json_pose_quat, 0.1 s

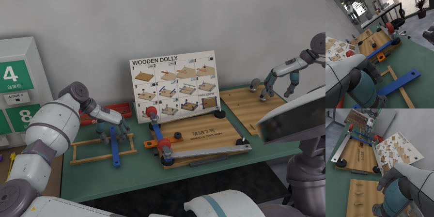R 737 -379 164, 0 0 -100, 50 87 0, 39, tips 21 28 153, 30 87 155, 6 87 154. L 768 353 49, 0 0 -100, 2 100 0, 40, tips 21 -28 153, 30 -88 155, 6 -89 154. Base. Camera -89 341 771, 80 -19 -57, -25 -97 -3
{"right": {"position": [0.737, -0.379, 0.164], "rotation": [0.001, 0.258, 0.966, 0.000], "gripper": 0.039, "thumb": [0.021, 0.028, 0.153], "index": [0.030, 0.087, 0.155], "middle": [0.006, 0.087, 0.154]}, "left": {"position": [0.768, 0.353, 0.049], "rotation": [0.000, -0.011, -1.000, 0.001], "gripper": 0.040, "thumb": [0.021, -0.028, 0.153], "index": [0.030, -0.088, 0.155], "middle": [0.006, -0.089, 0.154]}, "base": [0.000, 0.000, 0.000]}

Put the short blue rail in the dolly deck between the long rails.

{"right": {"index": [0.030, 0.088, 0.155]}, "left": {"position": [0.768, 0.352, 0.036], "gripper": 0.041}}
